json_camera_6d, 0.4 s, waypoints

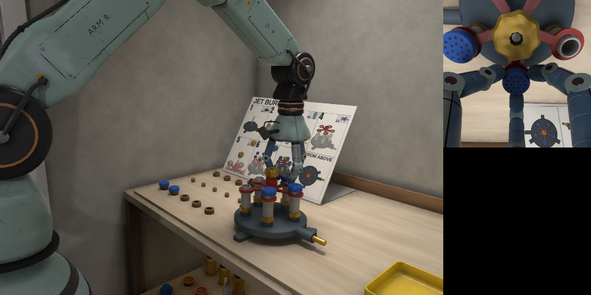R 158 68 814, -1 98 22, -19 -22 96, 31, tips 0 -24 146, 19 11 146, -21 11 146. Camera 379, 0 -97 -23
{"arm": {"position": [0.158, 0.068, 0.814], "rotation": [-0.983, 0.034, -0.183, -0.186, -0.218, 0.958], "gripper": 0.031, "thumb": [0.000, -0.024, 0.146], "index": [0.019, 0.011, 0.146], "middle": [-0.021, 0.011, 0.146]}}

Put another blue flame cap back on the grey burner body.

{"arm": {"position": [0.138, 0.031, 0.819], "rotation": [-0.983, 0.034, -0.183, -0.186, -0.219, 0.958], "gripper": 0.041, "thumb": [0.000, -0.028, 0.146], "index": [0.024, 0.014, 0.146], "middle": [-0.025, 0.014, 0.146]}}
